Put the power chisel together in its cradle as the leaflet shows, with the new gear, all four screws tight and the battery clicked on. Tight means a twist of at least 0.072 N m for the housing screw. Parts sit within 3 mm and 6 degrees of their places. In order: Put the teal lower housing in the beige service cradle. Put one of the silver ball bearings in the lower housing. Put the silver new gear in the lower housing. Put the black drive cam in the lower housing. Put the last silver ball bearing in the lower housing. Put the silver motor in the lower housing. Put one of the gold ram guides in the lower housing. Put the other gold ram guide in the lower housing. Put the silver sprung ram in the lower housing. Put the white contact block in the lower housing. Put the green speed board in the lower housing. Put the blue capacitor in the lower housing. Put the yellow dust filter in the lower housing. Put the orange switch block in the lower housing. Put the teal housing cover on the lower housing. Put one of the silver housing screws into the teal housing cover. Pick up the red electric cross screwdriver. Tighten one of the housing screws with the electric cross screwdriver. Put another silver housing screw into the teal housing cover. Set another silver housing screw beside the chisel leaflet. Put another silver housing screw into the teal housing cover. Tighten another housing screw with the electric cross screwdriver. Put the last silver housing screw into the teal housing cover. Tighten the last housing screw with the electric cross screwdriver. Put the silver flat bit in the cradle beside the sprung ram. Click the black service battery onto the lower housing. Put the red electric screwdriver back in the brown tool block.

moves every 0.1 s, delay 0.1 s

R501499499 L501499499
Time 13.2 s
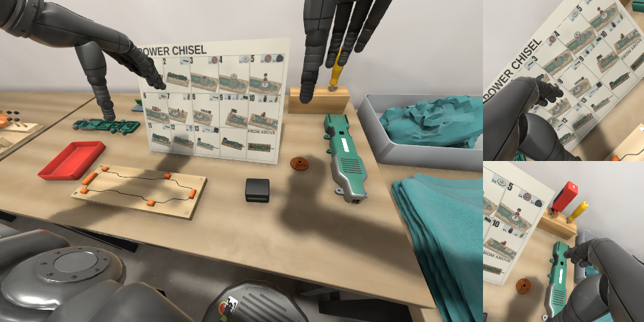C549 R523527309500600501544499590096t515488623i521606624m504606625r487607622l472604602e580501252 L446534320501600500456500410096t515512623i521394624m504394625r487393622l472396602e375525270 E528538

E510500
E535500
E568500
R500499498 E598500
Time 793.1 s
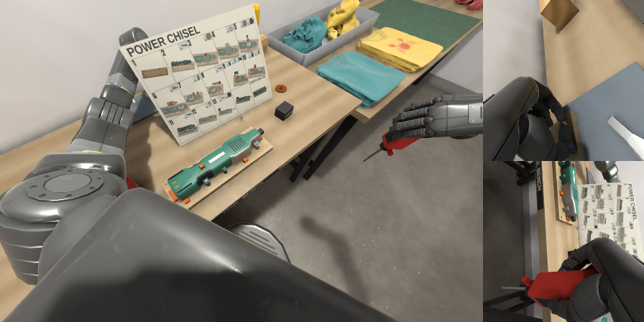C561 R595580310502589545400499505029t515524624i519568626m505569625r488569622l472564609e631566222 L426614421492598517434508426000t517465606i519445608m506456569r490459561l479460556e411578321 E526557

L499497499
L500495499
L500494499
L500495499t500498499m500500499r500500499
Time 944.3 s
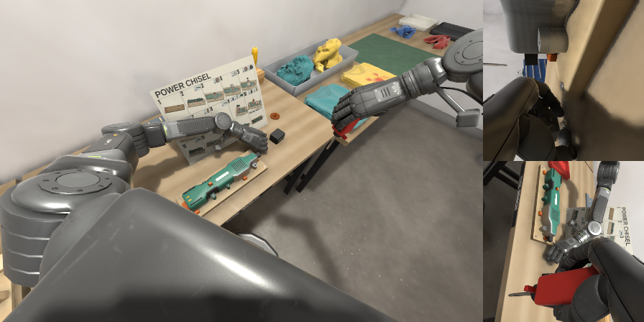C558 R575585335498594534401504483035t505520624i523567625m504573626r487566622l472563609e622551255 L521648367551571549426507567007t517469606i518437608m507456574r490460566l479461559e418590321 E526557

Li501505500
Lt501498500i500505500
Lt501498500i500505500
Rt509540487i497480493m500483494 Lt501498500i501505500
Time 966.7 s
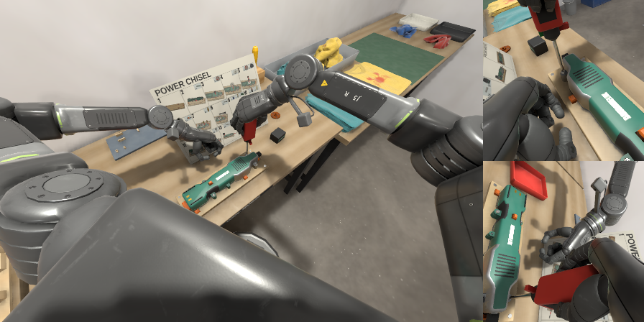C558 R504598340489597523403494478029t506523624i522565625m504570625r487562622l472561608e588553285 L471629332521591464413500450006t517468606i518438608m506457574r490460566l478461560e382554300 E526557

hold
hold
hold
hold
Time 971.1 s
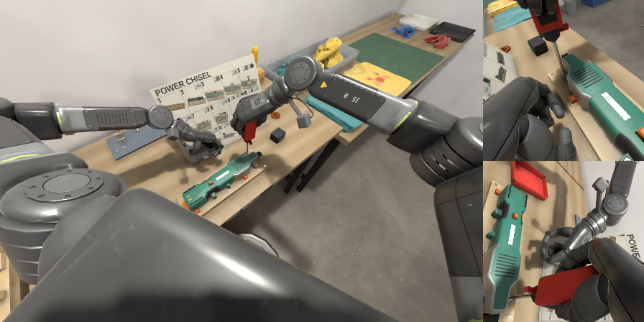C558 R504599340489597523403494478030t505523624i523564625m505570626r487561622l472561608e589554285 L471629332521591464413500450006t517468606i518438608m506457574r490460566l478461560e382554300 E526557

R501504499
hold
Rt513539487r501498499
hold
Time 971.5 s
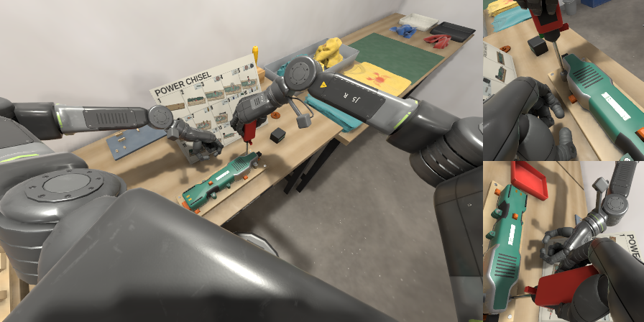C558 R504599340489597523403494478029t504523624i523564625m505570626r487561622l472561608e589554285 L471629332521591464413500450006t517468606i518438608m506457574r490460566l478461560e382554300 E526557

hold
hold
Ri497481493r500496499
R502503499
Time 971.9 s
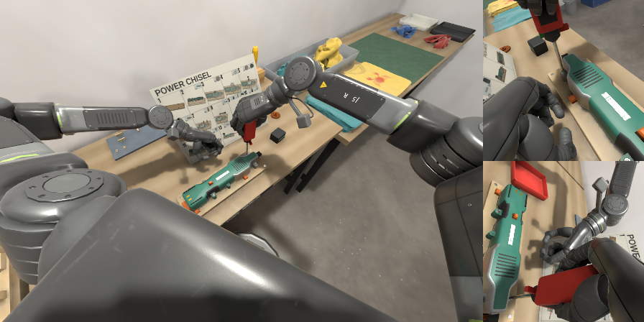C558 R504599340489597523403494478030t505523624i522565625m504570626r487561622l472561608e589554285 L471629332521591464413500450006t517468606i518438608m506457574r490460566l478461560e382554300 E526557

hold
Rt512539486i499480492r501500500
hold
hold
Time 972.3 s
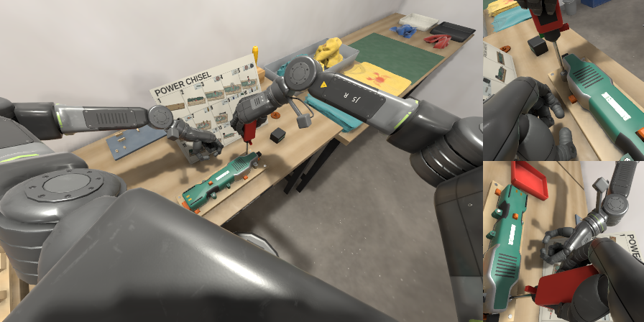C558 R504599340489597523403494478030t506523624i522565625m504570626r487561622l472561608e589554285 L471629332521591464413500450006t517468606i518438608m506457574r490460566l478461560e382554300 E526557

Rr501498499
hold
hold
Ri498480493m500482493r501496498
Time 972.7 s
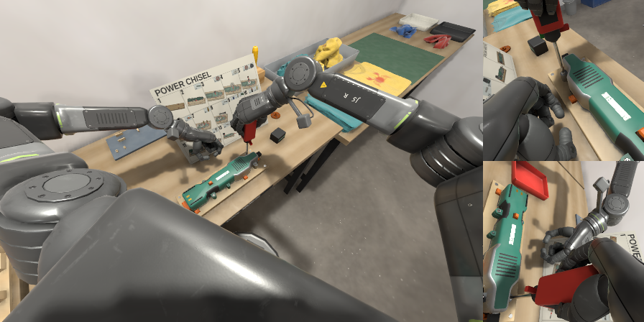C558 R504599340489597523403494478030t506523624i522565625m504570626r487562622l472561608e589554285 L471629332521591464413500450006t517468606i518438608m506457574r490460566l478461560e382554300 E526557

hold
hold
hold
R501503499
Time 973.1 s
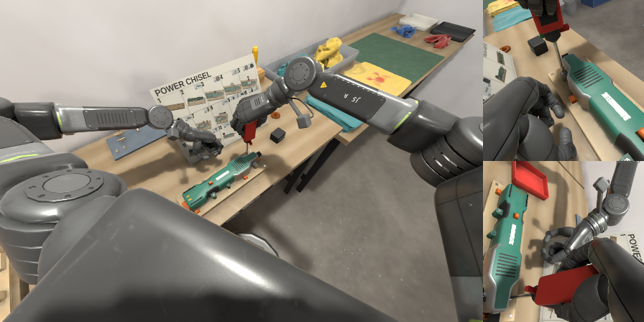C558 R504599340489597523403494478030t506523624i521566625m505570626r487561622l472561608e589554285 L471629332521591464413500450006t517468606i518438608m506457574r490460566l478461560e382554300 E526557

hold
hold
hold
hold
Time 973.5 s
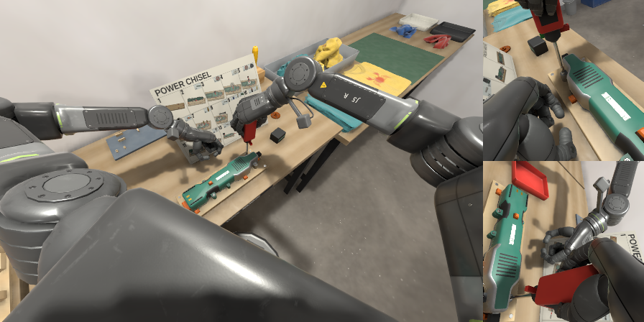C558 R504599340489597523403494478030t506523624i521565625m505570626r487561622l472561608e589554285 L471629332521591464413500450006t517468606i518438608m506457574r490460566l478461560e382554300 E526557

hold
hold
hold
hold
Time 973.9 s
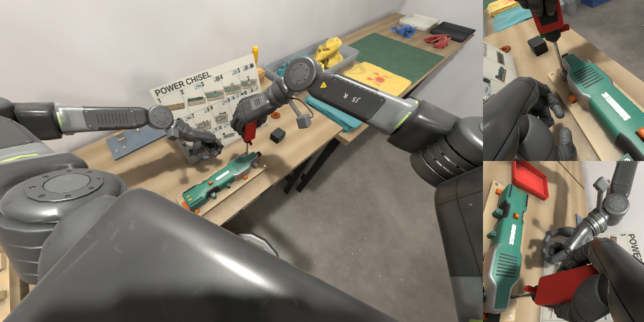C558 R504599340489597523403494478030t505522624i521565625m505570626r487561622l472561608e589554285 L471629332521591464413500450006t517468606i518438608m506457574r490460566l478461560e382554300 E526557

hold
hold
hold
hold
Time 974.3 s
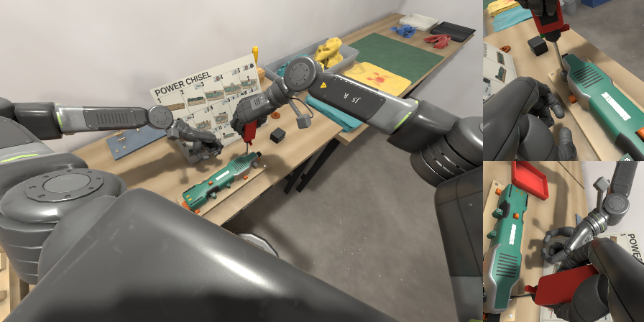C558 R504599340489597523403494477030t505522624i521565625m505570626r487561622l472561608e589554285 L471629332521591464413500450006t517468606i518438608m506457574r490460566l478461560e382554300 E526557

hold
hold
Rt510539486m500483493r501498499
hold
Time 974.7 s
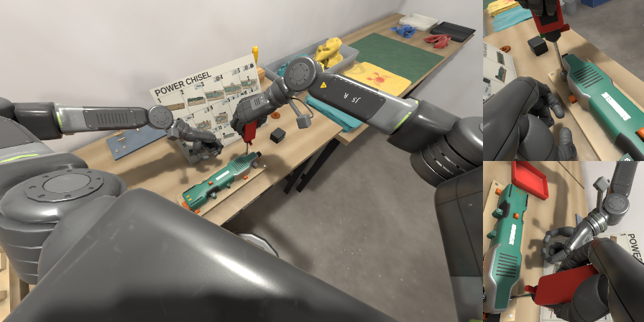C558 R504599340489597523403494477030t505522624i521565625m505570626r487562622l472561608e589554285 L471629332521591464413500450006t517468606i518438608m506457574r490460566l478461560e382554300 E526557

hold
hold
hold
hold
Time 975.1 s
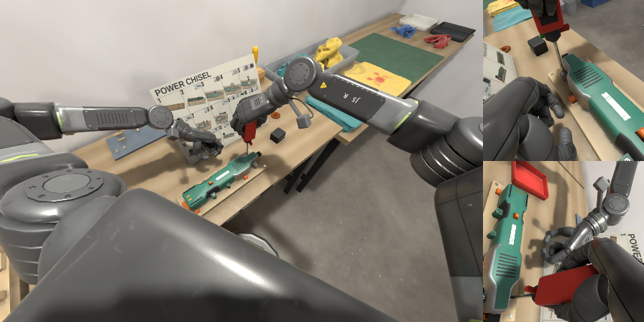C558 R504599340489597523403494478031t504522624i521565625m505571626r487562622l472561608e589554285 L471629332521591464413500450006t517468606i518438608m506457574r490460566l478461560e382554300 E526557

hold
hold
hold
hold
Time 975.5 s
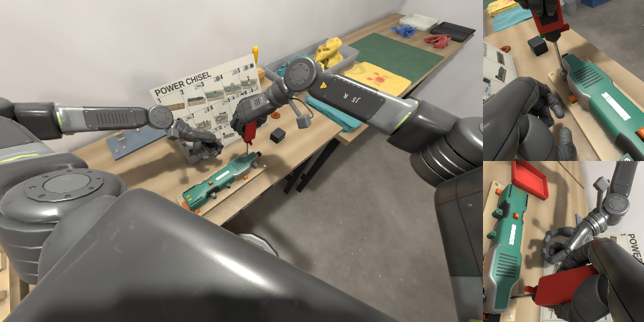C558 R504599340489597523403494477031t504522624i521565625m505571625r487562622l472561608e589554285 L471629332521591464413500450006t517468606i518438608m506457574r490460566l478461560e382554300 E526557

Rt514539487
hold
hold
R501503500
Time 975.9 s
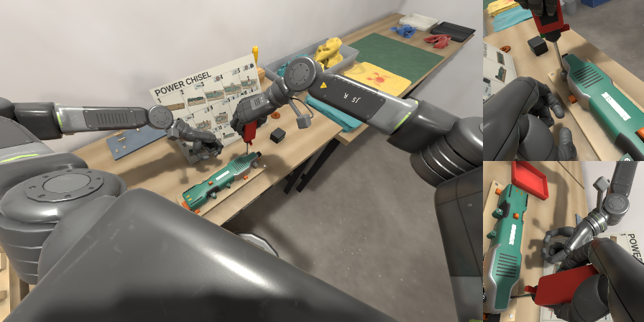C558 R504599340489597523403494477031t504522624i521565625m505571625r487562622l472561608e589554285 L471629332521591464413500450006t517468606i518438608m506457574r490460566l478461560e382554300 E526557

R501504500
hold
R501505499
hold
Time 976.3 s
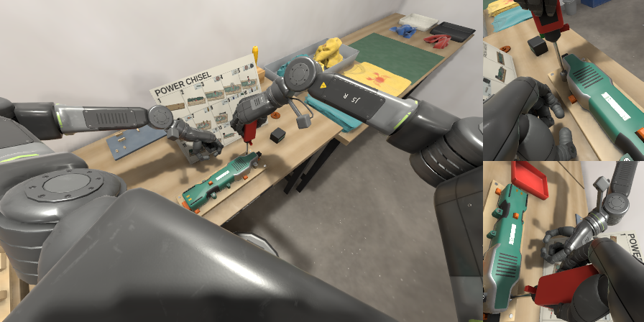C558 R504599340489597523403494478031t504522624i521565625m505571625r487562622l472561608e589554285 L471629332521591464413500450006t517468606i518438608m506457574r490460566l478461560e382554300 E526557

hold
R501505499
hold
hold
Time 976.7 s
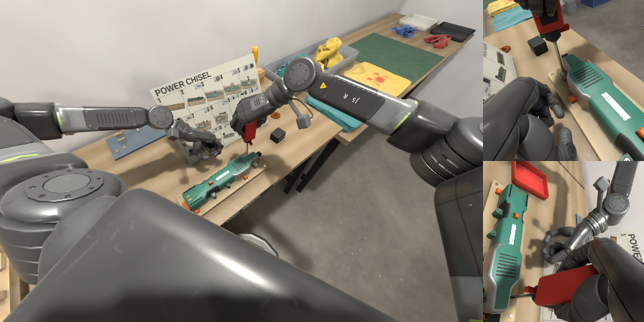C558 R504599340489597523403494478031t504522624i521565625m505571625r487562622l472561608e589554285 L471629332521591464413500450006t517468606i518438608m506457574r490460566l478461560e382554300 E526557

hold
hold
hold
Rt514541485i499481493m499485496r501495498
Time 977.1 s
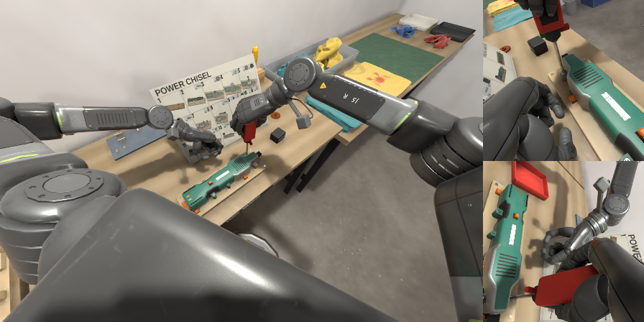C558 R504599340489597523403494478032t505521624i521565625m505571625r487562622l472561608e589554285 L471629332521591464413500450006t517468606i518438608m506457574r490460566l478461560e382554300 E526557

hold
R501505500
R501506500
hold
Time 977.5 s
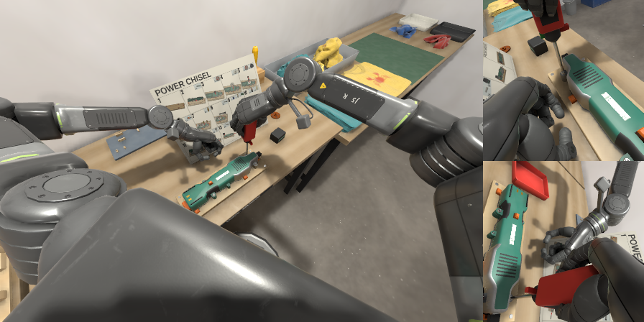C558 R504599340489597523403494478032t505522624i521566625m504571626r487562621l472561608e589554285 L471629332521591464413500450006t517468606i518438608m506457574r490460566l478461560e382554300 E526557

hold
hold
hold
hold
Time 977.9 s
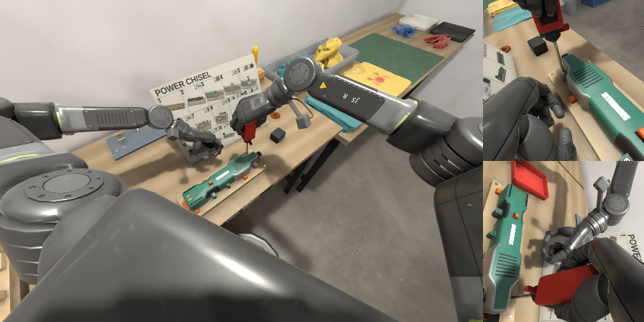C558 R504599340489597524403494478032t505522624i521566625m504571626r487562621l472561608e589554285 L471629332521591464413500450006t517468606i518438608m506457574r490460566l478461560e382554300 E526557

hold
hold
hold
hold
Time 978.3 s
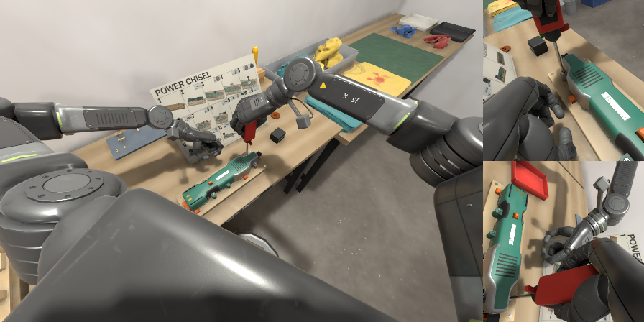C558 R504599340489597524403494478032t504522624i521566625m504572626r486562621l472561608e589554285 L471629332521591464413500450006t517468606i518438608m506457574r490460566l478461560e382554300 E526557

hold
hold
hold
hold
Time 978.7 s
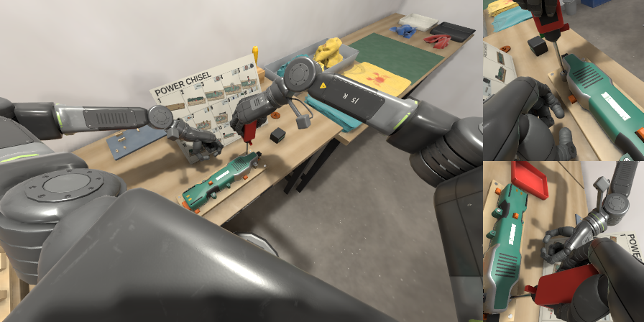C558 R504599340489597524403494478033t505521624i521566625m504572626r487562621l472561608e589554285 L471629332521591464413500450006t517468606i518438608m506457574r490460566l478461560e382554300 E526557

hold
hold
hold
hold
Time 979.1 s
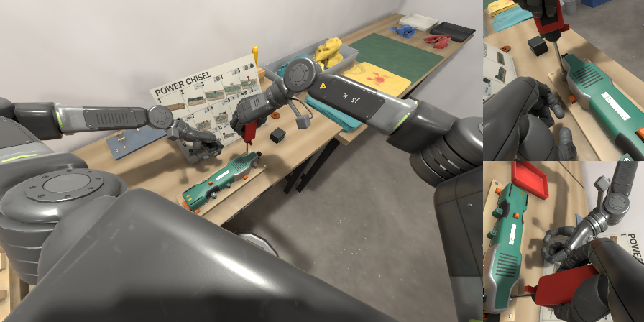C558 R504599340489597524403494478033t505521624i521566625m504572626r487562621l472561608e589554285 L471629332521591464413500450006t517468606i518438608m506457574r490460566l478461560e382554300 E526557

R502506499
R502505499
hold
hold
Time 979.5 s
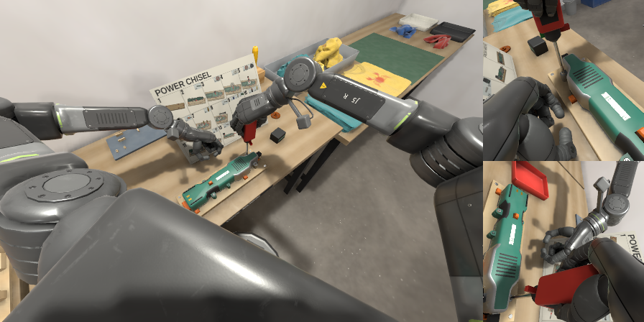C558 R504599340489597524403494478033t505521624i521567625m504572626r487562621l472561608e589554285 L471629332521591464413500450006t517468606i518438608m506457574r490460566l478461560e382554300 E526557

hold
hold
R502502500
R502498499
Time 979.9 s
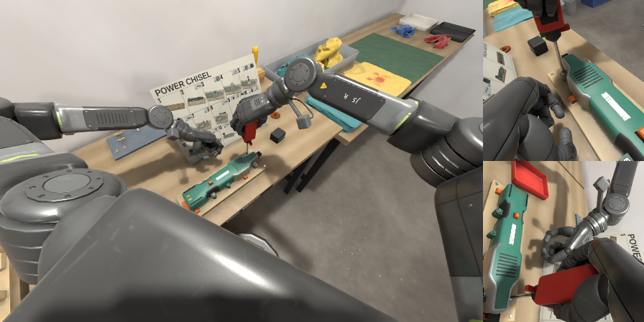C558 R504599340489597523403494478034t506521624i521567625m504572626r487562621l472561608e589554285 L471629332521591464413500450006t517468606i518438608m506457574r490460566l478461560e382554300 E526557

R501491500
R501486500
R500480499t508541485i499477492r501497499
R500478498
